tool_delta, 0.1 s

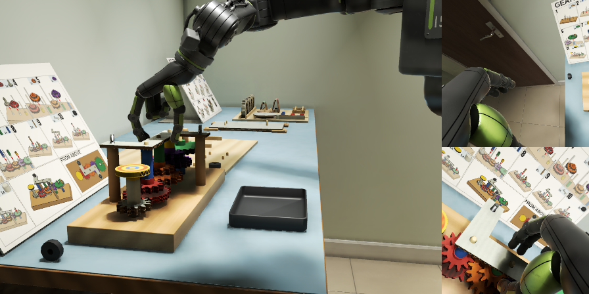R -114 149 826, 0 100 0, -98 0 20, 43, tips 15 18 124, 24 76 125, 6 75 125, -10 40 66, -22 39 59. L 32 -164 588, 0 100 0, 93 0 36, 96, tips 15 12 123, 21 -106 124, 4 -106 125, -13 -107 122, -28 -104 102. Base. Camera 1108, 0 20 98, 100 0 0

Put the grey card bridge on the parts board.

R501500499500500500499t500500500i500500500m500500500r500500499l500500500 L500500500 B500500500
